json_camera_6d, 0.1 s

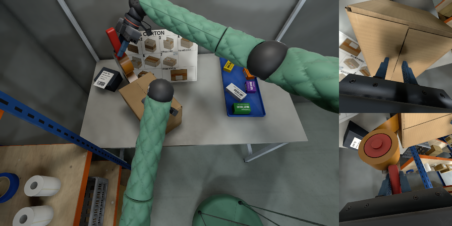R -220 -264 712, -53 73 42, 59 68 -44, 22. L -69 -51 740, -19 8 98, -82 54 -21, 36. Base. Camera 845, -6 -44 -90
{"right": {"position": [-0.220, -0.264, 0.712], "rotation": [0.610, -0.015, 0.792, 0.587, 0.680, -0.439], "gripper": 0.022}, "left": {"position": [-0.069, -0.051, 0.740], "rotation": [0.545, 0.838, 0.036, -0.816, 0.540, -0.206], "gripper": 0.036}, "base": [0.000, 0.000, 0.000]}

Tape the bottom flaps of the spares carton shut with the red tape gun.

{"right": {"position": [-0.220, -0.270, 0.700], "rotation": [0.618, 0.002, 0.786, 0.587, 0.665, -0.463], "gripper": 0.000}, "left": {"position": [-0.069, -0.045, 0.749], "rotation": [0.546, 0.837, 0.025, -0.816, 0.539, -0.208], "gripper": 0.036}, "base": [0.000, 0.000, 0.000]}
